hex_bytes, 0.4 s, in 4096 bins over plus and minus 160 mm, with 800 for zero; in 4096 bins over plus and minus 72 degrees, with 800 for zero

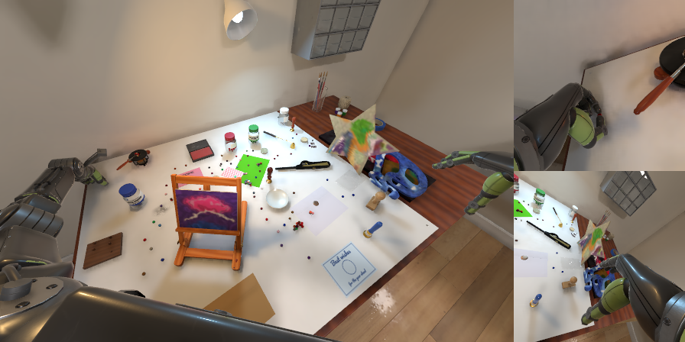R 468 324 245, 1 98 18, -1 -18 98, 96, tips 15 -12 123, 21 106 124, 4 106 125, -13 107 122, -28 104 102. L -670 597 470, 8 99 10, 79 0 -62, 0, tips 18 -34 106, 19 -54 108, 7 -44 70, -10 -40 63, -22 -39 57. Base. Head 10 48. Camera 592, 0 74 67, 100 0 0

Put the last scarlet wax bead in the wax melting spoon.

803804801800800800000800800800800800800800800800800800800800800800808801771800800800FF28008008008008008008017FF7F48017F37E78047F97F1800800800800800
